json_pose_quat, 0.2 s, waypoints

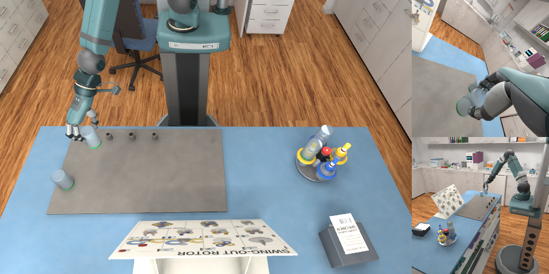R 558 -303 182, 3 -2 -100, 84 -54 4, 41, tips 14 19 124, 22 75 125, 4 76 125. Base. Camera 1039 51 862, -56 5 -83, 2 100 4
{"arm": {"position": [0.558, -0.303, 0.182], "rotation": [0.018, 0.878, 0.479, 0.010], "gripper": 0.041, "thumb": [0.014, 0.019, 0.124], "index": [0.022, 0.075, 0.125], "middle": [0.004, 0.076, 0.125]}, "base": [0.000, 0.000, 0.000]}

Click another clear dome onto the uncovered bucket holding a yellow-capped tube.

{"arm": {"position": [0.559, -0.261, 0.214], "rotation": [0.015, 0.861, 0.509, 0.007], "gripper": 0.026, "thumb": [0.015, 0.041, 0.119], "index": [0.020, 0.061, 0.122], "middle": [0.005, 0.067, 0.123]}}
